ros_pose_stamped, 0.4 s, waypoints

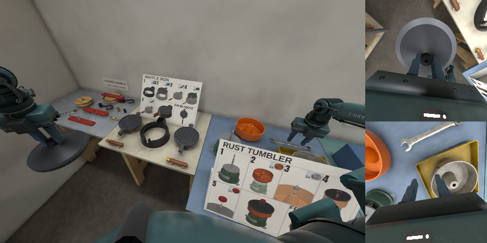R 360 -662 132, 5 -7 -100, -69 -73 1, 44. L 497 306 289, 1 0 -100, -1 -100 0, 27. Base. Head -16 41. Camera 111 -23 615, 73 -21 -66, -27 -96 0
right_pose: {position: {x: 0.3596, y: -0.6616, z: 0.1319}, orientation: {x: 0.929, y: -0.369, z: 0.036, w: 0.022}}
right_gripper: {position: 0.0445}
left_pose: {position: {x: 0.4969, y: 0.3058, z: 0.2891}, orientation: {x: 1.000, y: -0.003, z: 0.005, w: 0.002}}
left_gripper: {position: 0.0271}
base: {forward: 0.0000, left: 0.0000, turn_left: 0.000}
head: {pan: -0.278, tilt: 0.715}

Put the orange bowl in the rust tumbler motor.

right_pose: {position: {x: 0.4965, y: -0.6340, z: 0.1116}, orientation: {x: 0.878, y: -0.466, z: 0.094, w: 0.049}}
left_pose: {position: {x: 0.4968, y: 0.3058, z: 0.2895}, orientation: {x: 1.000, y: -0.003, z: 0.005, w: 0.002}}
left_gripper: {position: 0.0014}
base: {forward: 0.0000, left: -0.0002, turn_left: 0.000}
head: {pan: -0.278, tilt: 0.713}
